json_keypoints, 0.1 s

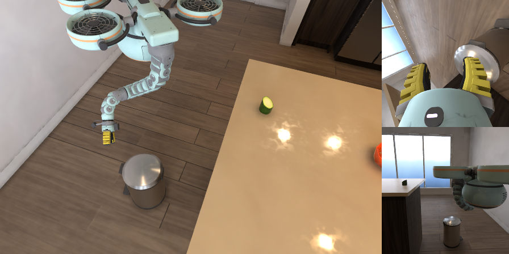R 385 -388 565, 72 -27 -65, -58 28 -76, 60. Camera 1218 -337 1677, -53 29 -79, 43 90 4
{"arm": {"points": [299.1, -356.2, 642.5, 408.3, -399.4, 595.5, 361.4, -377.0, 534.4]}}

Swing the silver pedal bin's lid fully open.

{"arm": {"points": [298.9, -356.3, 618.7, 407.9, -399.3, 571.3, 361.7, -377.2, 511.1]}}
